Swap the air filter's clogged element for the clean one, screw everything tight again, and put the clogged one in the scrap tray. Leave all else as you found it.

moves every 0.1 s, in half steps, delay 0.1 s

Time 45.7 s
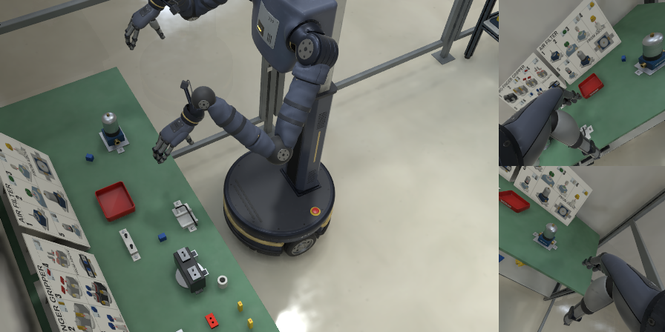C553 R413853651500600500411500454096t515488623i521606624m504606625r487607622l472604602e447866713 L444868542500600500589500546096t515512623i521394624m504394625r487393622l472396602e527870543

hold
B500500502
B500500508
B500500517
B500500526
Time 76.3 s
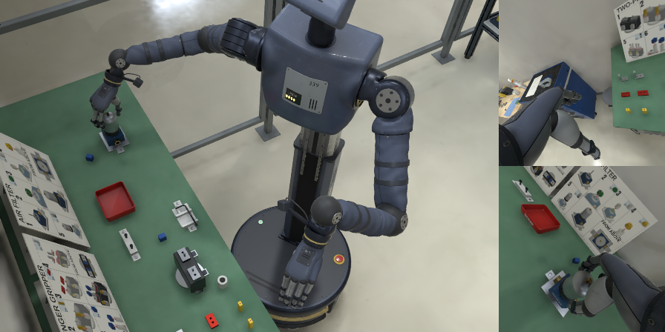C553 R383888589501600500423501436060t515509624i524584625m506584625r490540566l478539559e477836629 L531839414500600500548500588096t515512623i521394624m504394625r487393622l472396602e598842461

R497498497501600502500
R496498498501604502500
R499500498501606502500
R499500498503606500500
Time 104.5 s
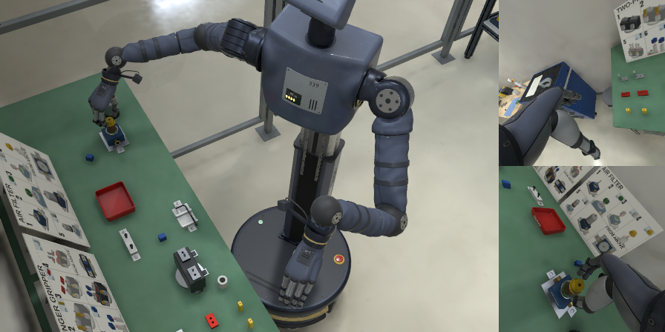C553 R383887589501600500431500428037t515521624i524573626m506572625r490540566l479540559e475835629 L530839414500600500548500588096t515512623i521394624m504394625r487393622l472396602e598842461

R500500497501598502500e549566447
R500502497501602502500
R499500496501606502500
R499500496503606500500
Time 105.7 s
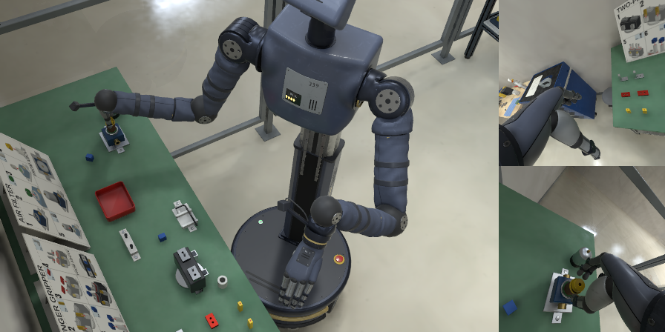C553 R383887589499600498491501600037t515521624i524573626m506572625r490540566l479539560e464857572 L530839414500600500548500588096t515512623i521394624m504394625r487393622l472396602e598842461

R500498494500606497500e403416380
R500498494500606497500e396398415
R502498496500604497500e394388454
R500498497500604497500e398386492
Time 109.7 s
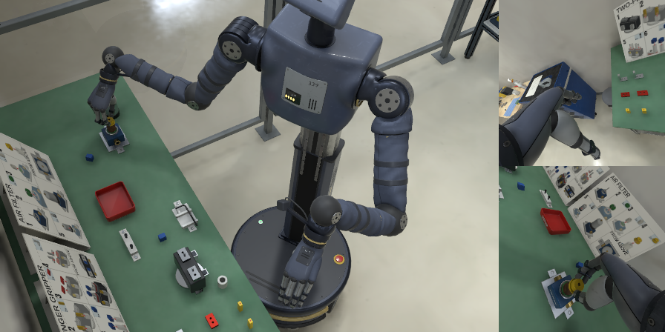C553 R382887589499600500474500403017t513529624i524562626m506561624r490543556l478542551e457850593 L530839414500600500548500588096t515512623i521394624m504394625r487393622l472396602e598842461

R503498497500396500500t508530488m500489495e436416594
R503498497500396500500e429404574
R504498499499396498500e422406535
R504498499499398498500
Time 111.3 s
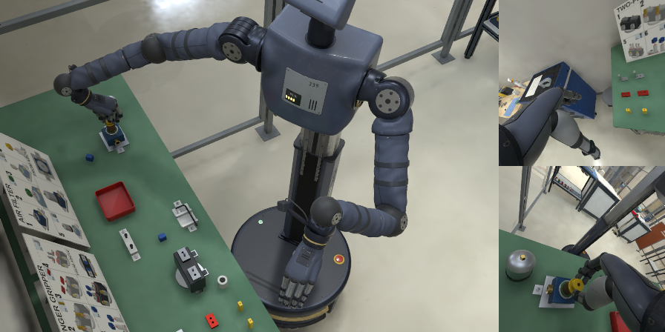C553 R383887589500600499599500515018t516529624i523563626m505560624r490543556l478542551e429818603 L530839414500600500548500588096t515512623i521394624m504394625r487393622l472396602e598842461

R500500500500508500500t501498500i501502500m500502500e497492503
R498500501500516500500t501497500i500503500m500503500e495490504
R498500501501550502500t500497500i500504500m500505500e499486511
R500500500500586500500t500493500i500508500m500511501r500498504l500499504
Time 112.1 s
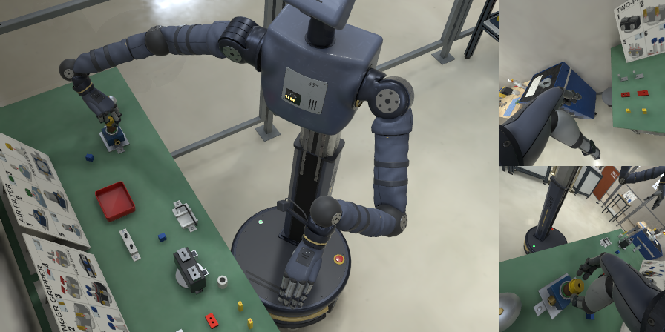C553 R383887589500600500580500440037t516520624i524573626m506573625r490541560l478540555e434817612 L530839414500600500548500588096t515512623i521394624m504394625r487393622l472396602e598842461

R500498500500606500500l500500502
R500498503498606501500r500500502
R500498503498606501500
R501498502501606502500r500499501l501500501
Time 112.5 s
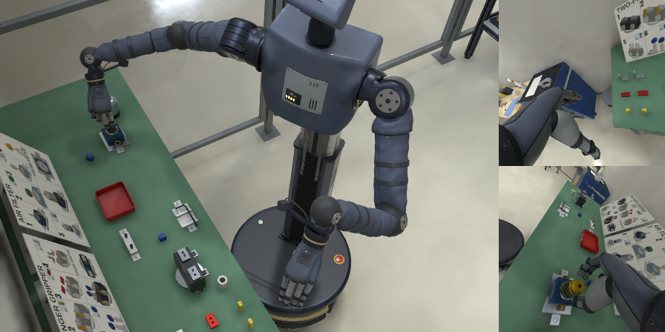C553 R383887589501600500502500400037t515521624i523573625m506573625r490541565l478540558e456825628 L530839414500600500548500588096t515512623i521394624m504394625r487393622l472396602e598842461

R500500500501604502500r500499501
R500500497500602503500e586546505
R500498497500598503500e578560483
R499498498500596503500
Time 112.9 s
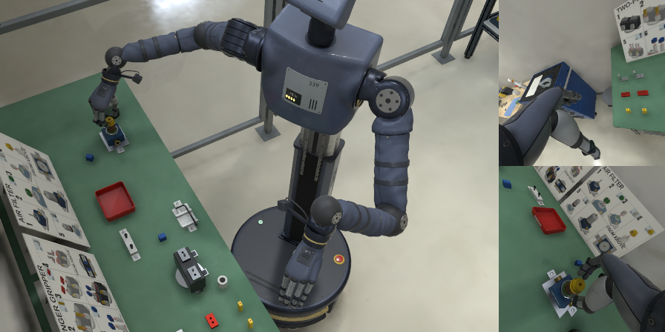C553 R383887589501600500431501428037t515521624i523573625m506573625r490540566l479540559e474834630 L530839414500600500548500588096t515512623i521394624m504394625r487393622l472396602e598842461

R497498497501600502500e549566447
R499500496501604502500
R497500497501606502500
R499498498503606500500
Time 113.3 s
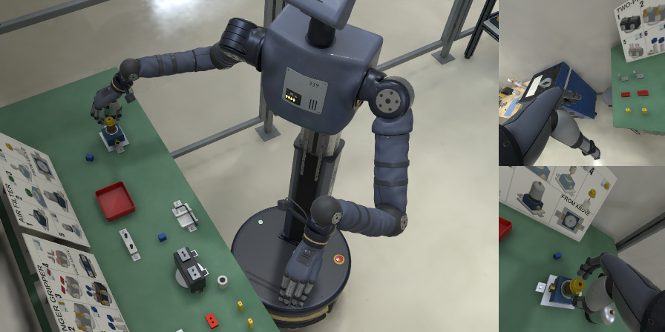C553 R383887589501600499401501486037t515521624i523573625m506573625r490540566l479540559e482846620 L530839414500600500548500588096t515512623i521394624m504394625r487393622l472396602e598842461

R499498498503606500500
R499498496503606500500
R500500497502606499500
R499498498503606497500
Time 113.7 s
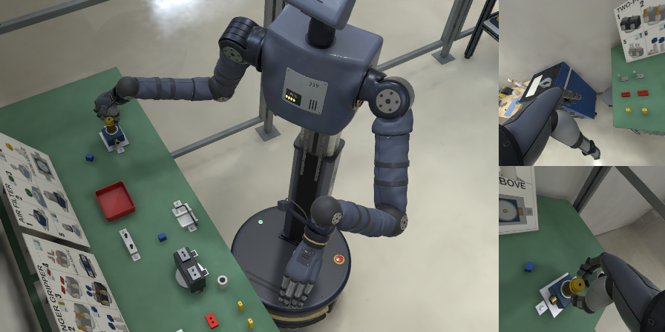C553 R383887589500600498421501562037t515521624i523573625m506573625r490540566l479540559e479858595 L530839414500600500548500588096t515512623i521394624m504394625r487393622l472396602e598842461

R499498498503606497500e427492402
R499498498502606499500
R500496500502608499500e420464382
R500496500502608499500e413444361
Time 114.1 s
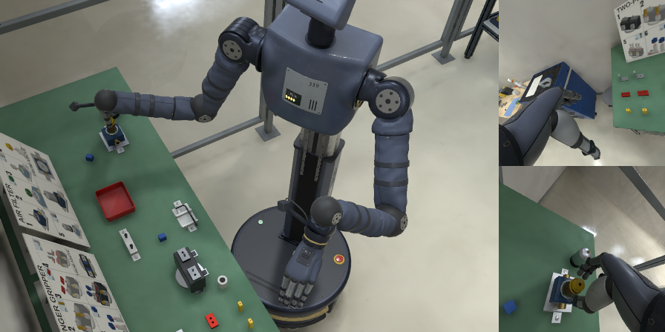C553 R382887589499600499501501600037t515521624i523573625m506573625r490540566l479540559e460855566 L530839414500600500548500588096t515512623i521394624m504394625r487393622l472396602e598842461

R502498496502606496500e405420376
R502498496502606496500e396400413
R500498497502606499500e395388451
R500498497502604499500e400386488
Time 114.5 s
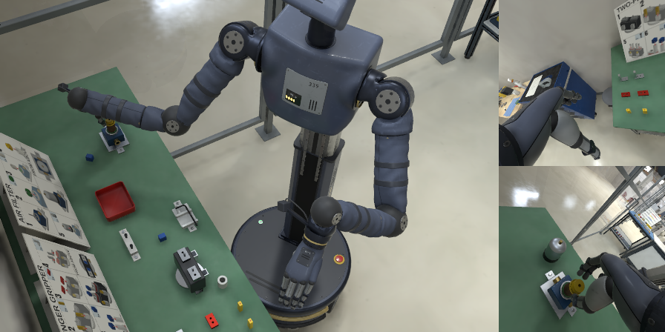C553 R383887589499600499566501575037t515521624i523573625m506573625r490540566l479540559e444841549 L530839413500600500548500588096t515512623i521394624m504394625r487393622l472396602e598842461

R500498497500604497500e410390524
R500496497499604498500e429410550
R500496497500572500500
R500498500500530500500
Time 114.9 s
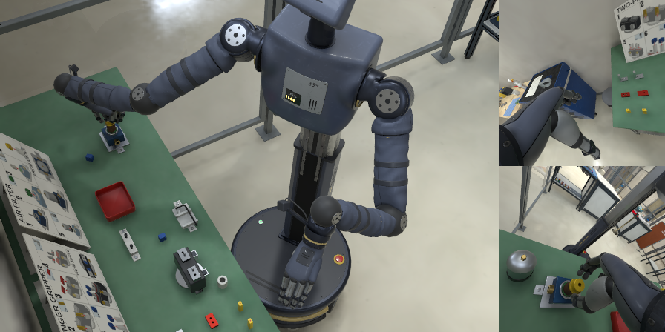C553 R383887589500600500600500505037t515521624i523573625m506573625r490540566l479540559e425818552 L530839414500600500548500588096t515512623i521394624m504394625r487393622l472396602e598842461

hold
R502498499
hold
Rt500501500m500498500
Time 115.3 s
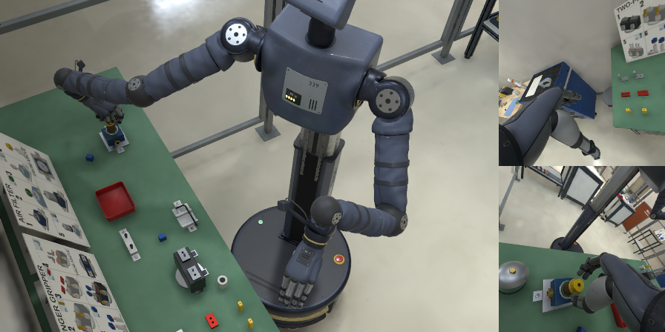C553 R383887589500600500600500491037t515521624i523573625m506573625r490540566l479540559e424817554 L530839414500600500548500588096t515512623i521394624m504394625r487393622l472396602e598842461

Rt500510500i500491500m500490500
R500500503500498500500t500512500i500489500m500488500e494490500
R500500500t500511500i500489500m500488500e493488498
R502500499500498500500t500498500i500496500m500497500e496490495
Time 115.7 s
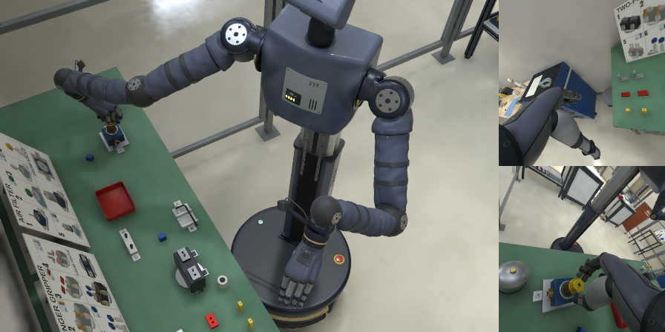C553 R383887589500600500600500492023t515527625i523566625m506565626r490540566l479540559e423816554 L530839414500600500548500588096t515512623i521394624m504394625r487393622l472396602e598842461

R502500499500492500500t500508498m500496498
R500502500500484500500t502521493i499493497m499491495r500500497l500500498
R500502500500456500500t503532487i498488495m499487493
R500500500500420500500t503532487i498487495m499486493r500500497l501500497
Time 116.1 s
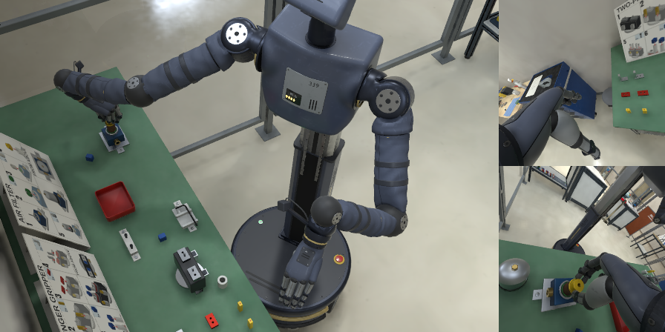C553 R383887589500600499600500499019t516528625i524563625m506562625r490540565l479540559e423815553 L530839414500600500548500588096t515512623i521394624m504394625r487393622l472396602e598842461

R502500499503400500500i498486495m500485493r500500497e550536417
R503500500503396500500t502530488r500500497l501500498
R503498500500396500500r500500497l500500498
R500500500500394500500r500500497l500500498
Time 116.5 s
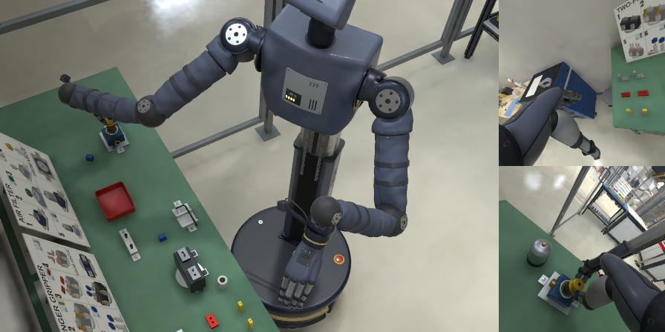C553 R383887589500600499572500570018t516530624i525563625m507562625r490540561l479540555e438825533 L530839414500600500548500588096t515512623i521394624m504394625r487393622l472396602e598842461

R500500500501394502500
R500500500501394502500m498484493r500501498l500501498
R499500498501396502500
R499500498501396502500e575546489
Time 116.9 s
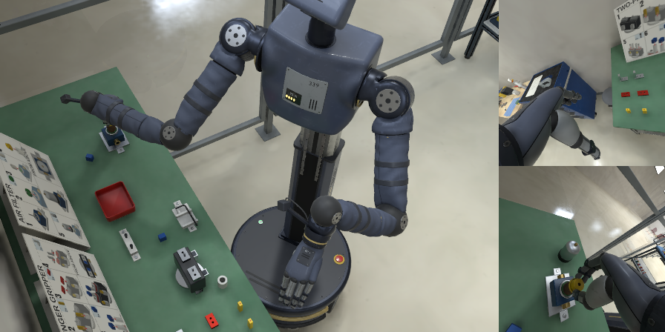C553 R383887589501600499499501600018t516530624i525563625m506562625r490540558l479540553e455834523 L530839414500600500548500588096t515512623i521394624m504394625r487393622l472396602e598842461

R502500499500394503500i497485495r499501499l500501499
R502500499498394501500
R500500500500396500500e549568563
R500500500498396501500r500501499
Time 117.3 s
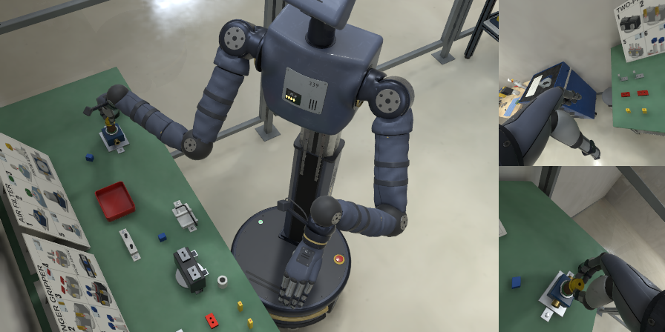C553 R383887589501600500435501576017t515530624i524564625m505562625r490541557l478541552e465843526 L530839414500600500548500588096t515512623i521394624m504394625r487393622l472396602e598842461

R502500499498394501500
R500500497498394501500
R500500497497394500500
R500500497497394500500e484516622
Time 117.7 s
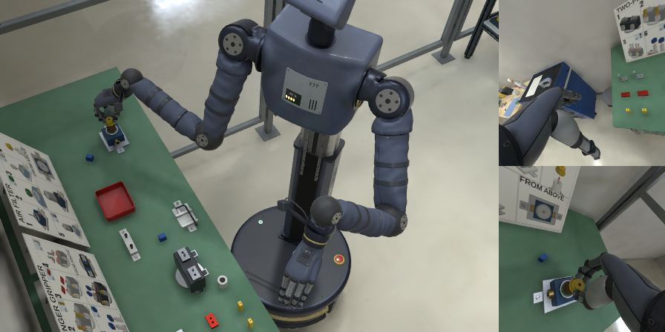C553 R383887589500600501400500507017t515530624i524563625m505562626r490542556l478542551e472857549 L530839414500600500548500588096t515512623i521394624m504394625r487393622l472396602e598842461

R500500497497394500500
R500500497497394500500e459488609
R500500497497394500500
R500500497497396500500
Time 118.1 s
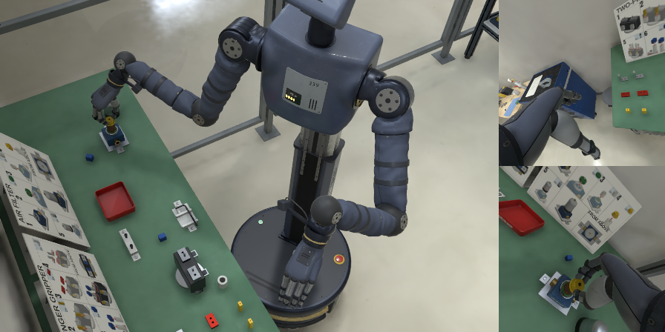C553 R383887589500600501434500425017t514530624i524563625m505562625r490542556l478542551e463856580 L530839414500600500548500588096t515512623i521394624m504394625r487393622l472396602e598842461

R500498497500396500500
R500498497500396500500e448440602
R500498497498396501500e446422609
R502498496497396500500e435406587
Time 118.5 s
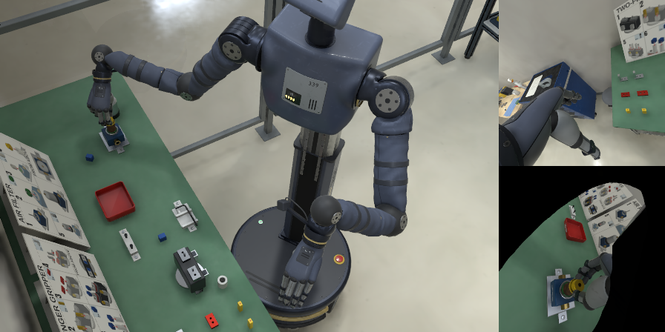C553 R383887589500600501498501400017t515529624i524562625m505561625r490542556l478542551e454848596 L530839414500600500548500588096t515512623i521394624m504394625r487393622l472396602e598842461

R502498496497398500500e428402554
R503500497500400500500e428414517
R503498497500400500500
R503498497500398500500
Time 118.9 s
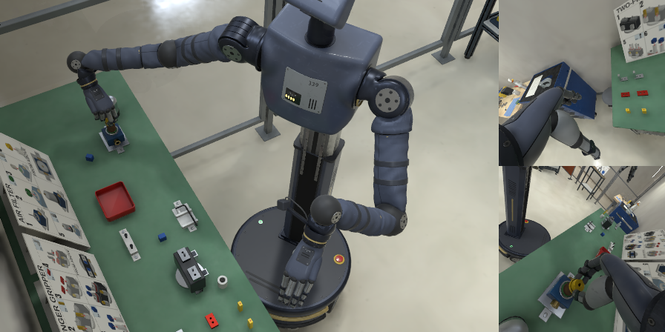C553 R383887589500600500570500429017t515529624i524562625m505561625r490542556l478542551e439827608 L530839414500600500548500588096t515512623i521394624m504394625r487393622l472396602e598842461

R500496497498396501500e461462476
R500494497498396501500e464450494
R502492499499424498500e477454504
R503490500499466498500e488472508
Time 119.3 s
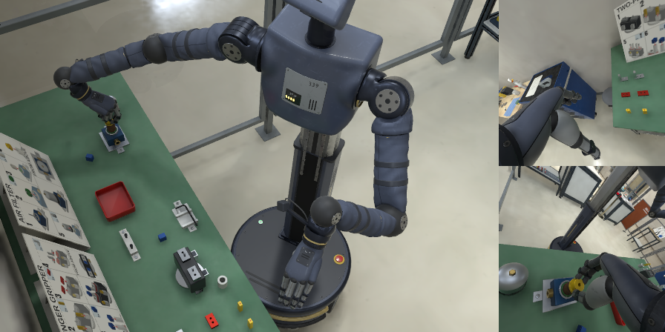C553 R382886589499600500600501499017t515529624i524562625m505561625r490542556l478542551e430817604 L530839414500600500548500588096t515512623i521394624m504394625r487393622l472396602e598842461

R502492499500492500500e495486507
hold
hold
R500476497500508500500e496482511
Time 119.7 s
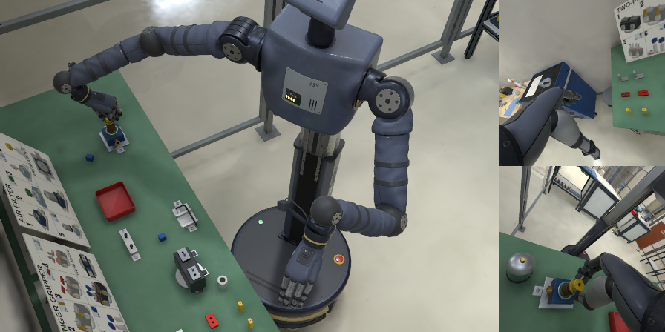C553 R383884589500600500599500514017t515529624i524562625m505561625r490542556l478542551e428813605 L530839414500600500548500588096t515512623i521394624m504394625r487393622l472396602e598842461

R503458492500518500500e495460522
R513464478500548500500e500460531
R523484462499582498500e518484540
R526500454499598498500
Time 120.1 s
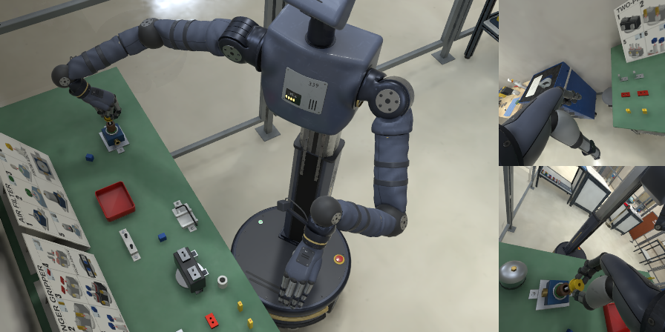C553 R384878586499600500600501496017t515529624i524562625m505561625r490542556l478542551e428807609 L530839414500600500548500588096t515512623i521394624m504394625r487393622l472396602e598842461

R528508452500602500500
R528510452500604500500
R526510454497604500500e587560555
R526512454498604501500
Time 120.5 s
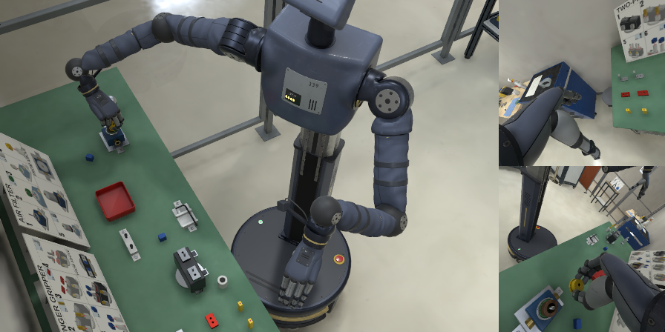C553 R390879576500600501570501428017t515529624i524562625m505561625r490542556l478542551e439813621 L530839414500600500548500588096t515512623i521394624m504394625r487393622l472396602e598842461

R526516457498604501500
R521522461498602501500
R520530465498600501500
R516540470498596501500
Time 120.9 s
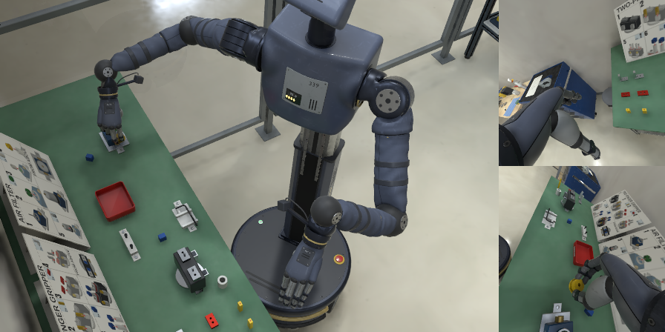C553 R395883566501600501499501400017t515529624i524562625m505561625r490542556l478542551e458823631 L530839414500600500548500588096t515512623i521394624m504394625r487393622l472396602e598842461

R515548477498592501500t502530488i497485494r500501499
R508560482500590503500e581580465
R504576489500590503500e592610426
R501578492500582503500
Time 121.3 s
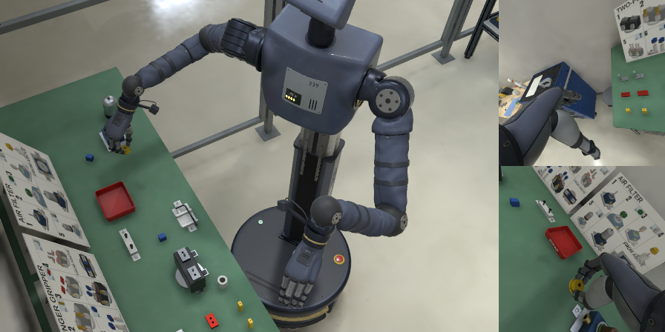C553 R398894561501600500435501424017t515529624i524562625m505561625r490543556l478542551e474835629 L530839414500600500548500588096t515512623i521394624m504394625r487393622l472396602e598842461

R500566494500568503500
R499548498501548502500
R500532500503530500500
R500518500501516502500
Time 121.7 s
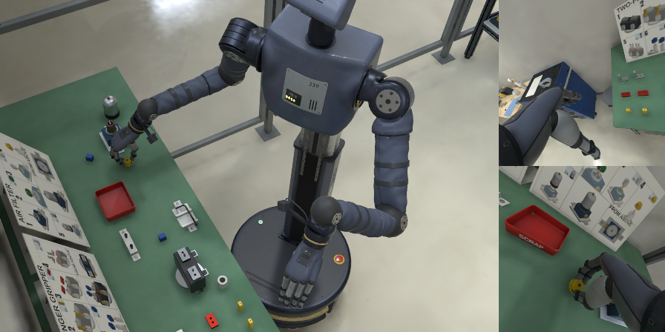C553 R398908560500600500405500468017t515529624i524562625m505561625r490543556l478542551e490854609 L531839414500600500548500588096t515512623i521394624m504394625r487393622l472396602e598842461

hold
hold
hold
hold
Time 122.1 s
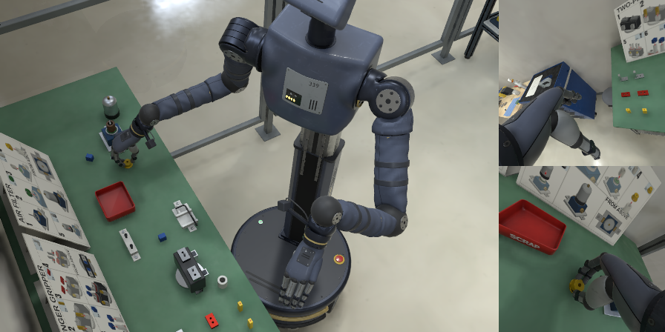C553 R398910560499600500404499472017t515529624i524562625m505561625r490543556l478542551e491855607 L531839414500600500548500588096t515512623i521394624m504394625r487393622l472396602e598842461

Rt501516496i498493498m500493497
Rt500501500i500500501m500499500
R500502500499498498500t500499500i500501500m500501500
R500500500t500498500i500502500m500503500
R500482500t500497499i500504499m500504499
R500456500t500493500i500508500m500509500r500499502l500499502
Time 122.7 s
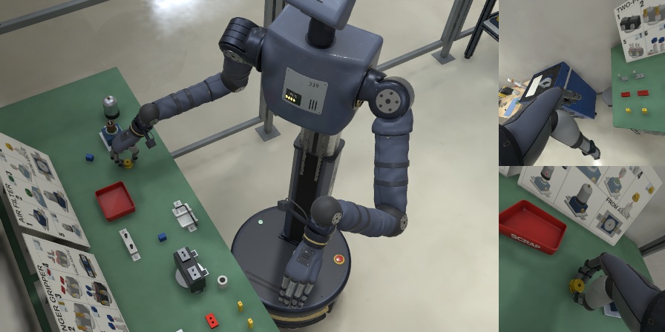C553 R398909560500600499404500472023t514526625i524564625m505564626r490543556l478542551e491855608 L530839414500600500548500588096t515512623i521394624m504394625r487393622l472396602e598842461

R501426502t500490500i500512500m501512500r500497503l500499504
R501404507t501493500i500508500m501509500r500498506l500499503
R493396522500498500500i500504500r500499504l501498503
R481404540l501498503
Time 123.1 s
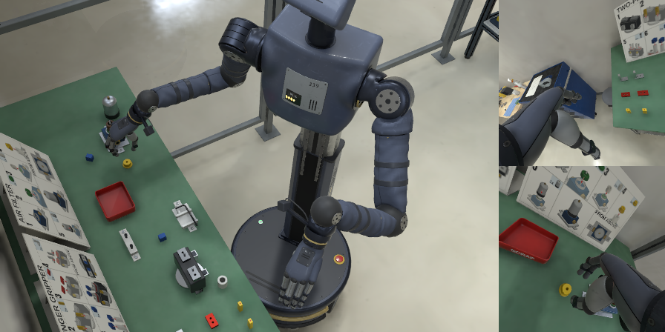C553 R398889563499600499404499471043t515517624i524576625m506576625r490540561l478540555e488851614 L531839414500600500548500588096t515512623i521394624m504394625r487393622l472396602e598842461

R462436567502496499500r500500502l501499503
R449472588r500500502
R444496598500496500500r500500502l500500502
R448512592500496500500r500500502
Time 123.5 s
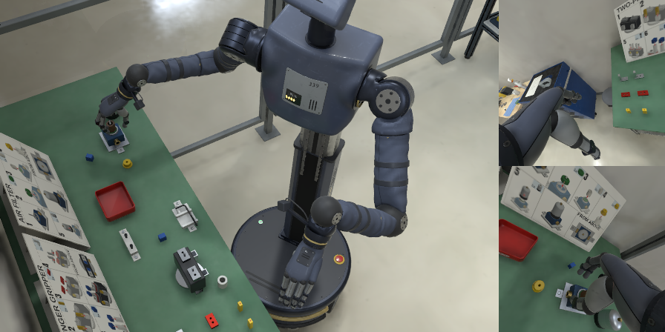C553 R389880577500600500405500469044t515517624i524576625m506576625r490540563l479539558e483845621 L530839414500600500548500588096t515512623i521394624m504394625r487393622l472396602e598842461

R467538563500498500500r500500502
R487560527r500500502
R497556505
R500540500
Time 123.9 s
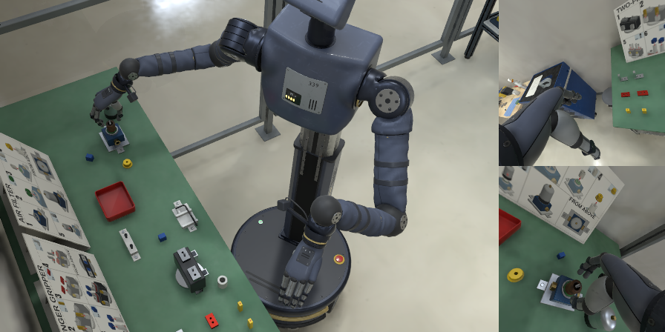C553 R383890589501600500405500467044t515517624i524576625m506576625r490540566l478539559e480842624 L530839414500600500548500588096t515512623i521394624m504394625r487393622l472396602e598842461

R500520500
hold
R501500502
hold
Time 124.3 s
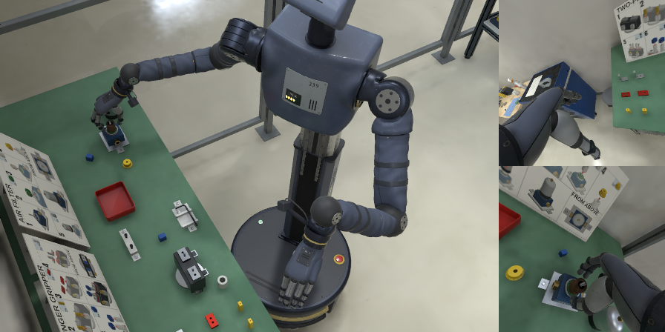C553 R383893589500600500405500467044t515517624i524576625m506576625r490540566l479539559e481843623 L530839414500600500548500588096t515512623i521394624m504394625r487393622l472396602e598842461

R502500499500498500500t500504500i500496500m500496500
Rt500512500i500488500m500488500
R500500500m500488500
Rt500511500i500488500m500488500
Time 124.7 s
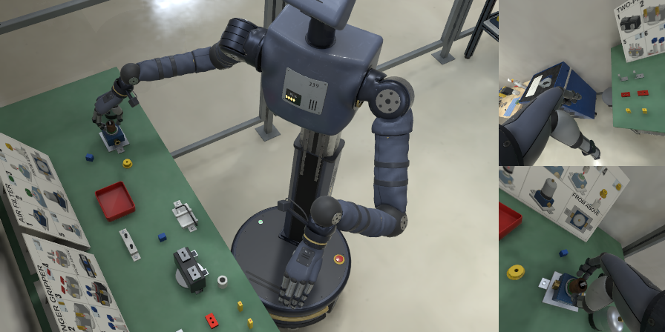C553 R383893589500600500406500467029t515524624i524568625m506569625r490540566l479539559e481843623 L530839414500600500548500588096t515512623i521394624m504394625r487393622l472396602e598842461

R498500501500498500500t500501500i500495500m501500500
Rt500504498i499499499m500497498
R501498502500498500500t501517495i498494498m500491496r500501498l500501499
R501478502t502527490i498489496m499486494r500500497l501501497
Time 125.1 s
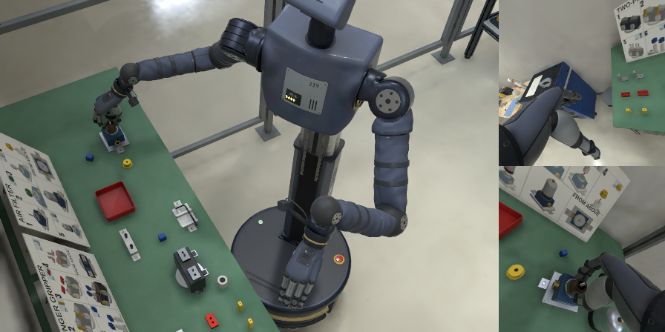C553 R383893589500600500406500466023t515526624i524563625m506566625r490540566l478539559e480843623 L530839414500600500548500588096t515512623i521394624m504394625r487393622l472396602e598842461

R500452500t502522494i499490497m499488496r500500497
R502422493500502500500r500500497l501501497
R505406478500500500500r500500497
R510434438500494500500t501521493i498490497m500487495r500500497l500500498
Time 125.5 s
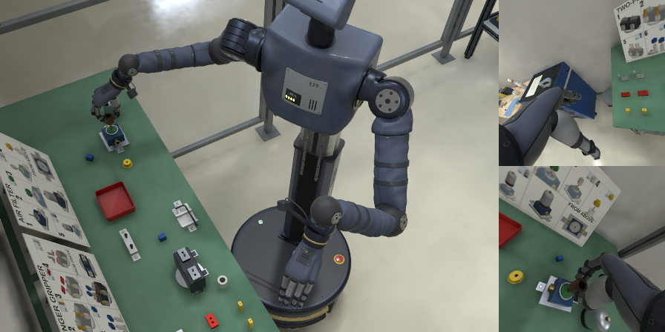C553 R383880588500600500406500466020t516528624i524562625m505566626r490540562l479540556e480841626 L530839414500600500548500588096t515512623i521394624m504394625r487393622l472396602e598842461

R515472398500488500500t501524491i498489496m500485494r500500497l500500498
R515496379500486500500t501523492m500486494l500500498
R515508376499484498500t500520494i498491497m500487495r500501497l500501498
R515510376499484498500t501523492i498490497m500486494l500501498
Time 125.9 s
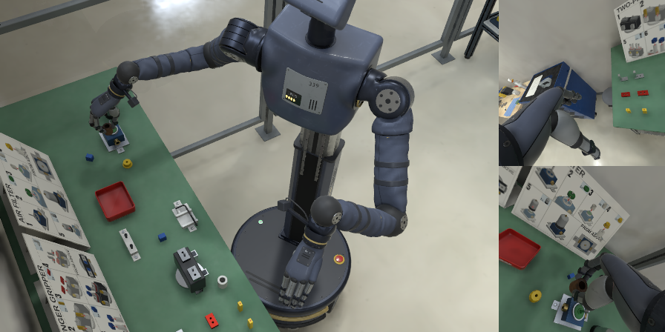C553 R387875566500600500409500458020t516529624i524562625m506566626r490540559l479540553e474842622 L530839414500600500548500588096t515512623i521394624m504394625r487393622l472396602e598842461

R518508379500484500500t501526490i497489496m500485493
R518508379500484500500t500520493i498491497m500487495r499501499l500501499
R519512381500484500500t500521493
R518524382498484501500r499501499
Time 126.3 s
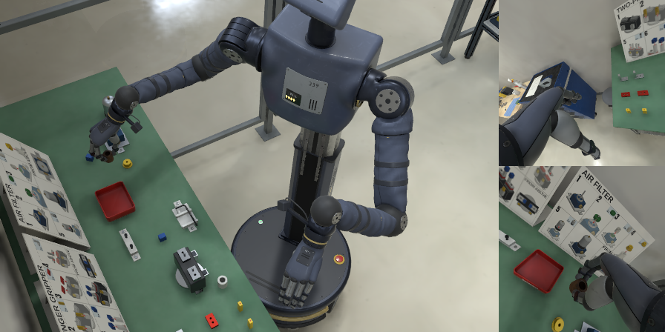C553 R391877539500600500415500447020t516528624i524562625m506565626r490542557l478542551e465846611 L530839414500600500548500588096t515512623i521394624m504394625r487393622l472396602e598842461

R514538393498486501500t501524491i498489496m500485493r500502499
R511556424499490498500t502527490i498488496m500484493
R509568458499494498500t502529489i497487495m500483492
R506562482
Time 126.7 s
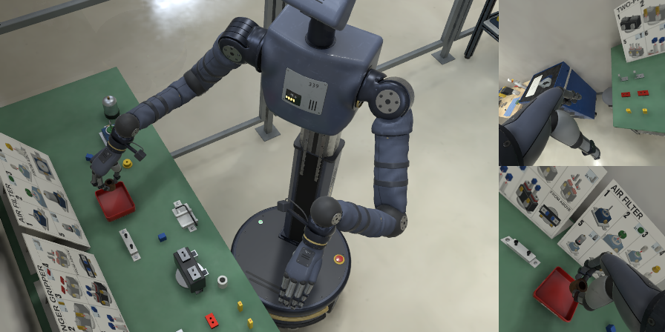C553 R393887519501600500421501439020t516529624i524562625m506565626r490543556l478542551e460850598 L530839414500600500548500588096t515512623i521394624m504394625r487393622l472396602e598842461

R502542496m499483493
R501522502t501526491i498489497m499485494
Rt500520493i499492497m500488495
hold
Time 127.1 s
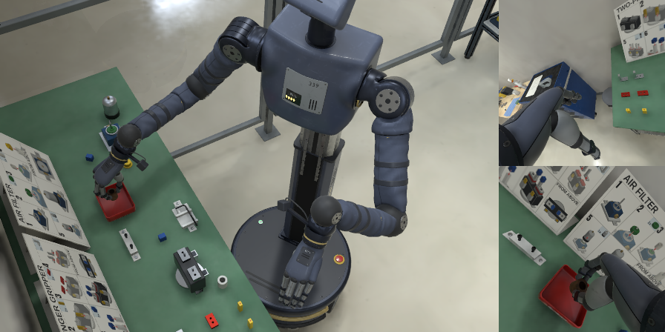C553 R394895517500600500421500439020t516528624i524562625m505565626r490543556l478542551e462852596 L530839414500600500548500588096t515512623i521394624m504394625r487393622l472396602e598842461

Ri499492497
R500502500
R500520500
R500538500
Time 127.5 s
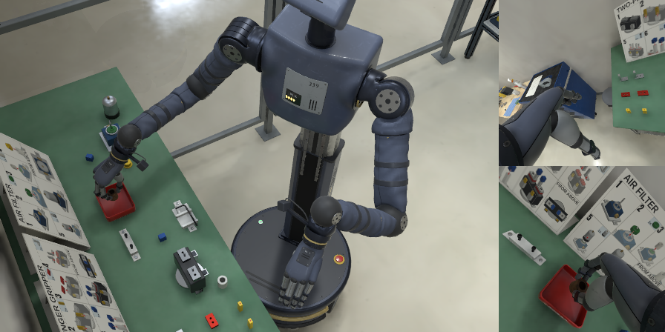C553 R394896517500600500421500439020t515528624i524562624m506565626r490543556l478542551e462852596 L530839414500600500548500588096t515512623i521394624m504394625r487393622l472396602e598842461

R500544500
R500542500
R500534500
R500522500
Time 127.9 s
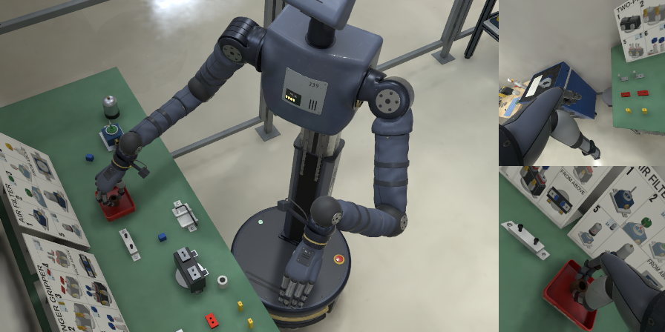C553 R394906517500600500421500439020t515528624i524562624m506565626r490543556l478542551e464853594 L530839414500600500548500588096t515512623i521394624m504394625r487393622l472396602e598842461

hold
hold
R501504502t501524492i498491497m499486494
Rt501521494i498493498m500488495
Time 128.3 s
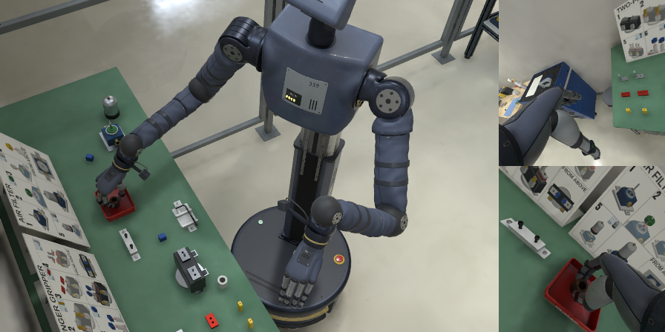C553 R394907517500600500421500439020t515528624i524562624m506565625r490543556l478542551e464854594 L531839414500600500548500588096t515512623i521394624m504394625r487393622l472396602e598842461

Rt501517495i498494498m500490496
Rt500506499i500498500m500497499
R501504502500498500500t500499500i500501500m500501500
Rt500498500i500502500m500502500
R498500501500498500500t500497500i500503500m500503500
